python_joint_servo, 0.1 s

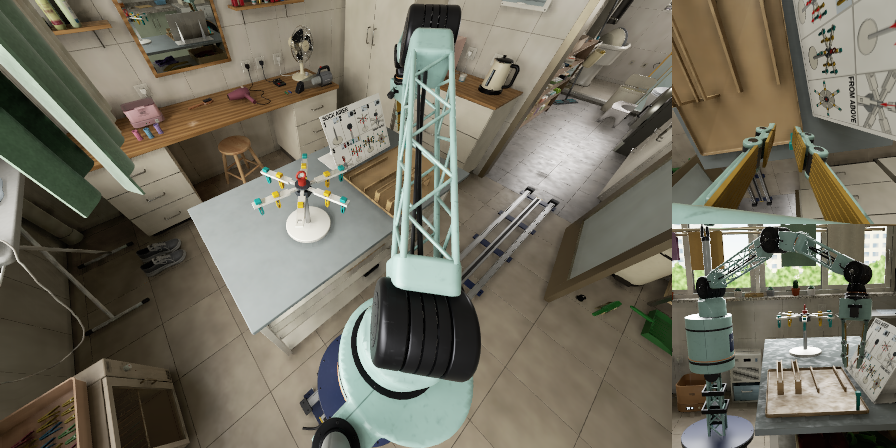R joints 47 64 50 -12 62 -113, 715 -834 1006, -9 -18 -98, 94 -33 -2, 34. Torso joints 221. Base. Camera 39 163 1643, 48 -38 -79, -62 -78 0
arm.servo_j([0.824, 1.125, 0.869, -0.215, 1.084, -1.966])
arm.gripper.move(0.034)
torso.move(0.221)
base.move(0.000, 0.000, 0.000)

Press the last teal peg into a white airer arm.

arm.servo_j([0.856, 1.182, 0.777, -0.216, 1.034, -2.152])
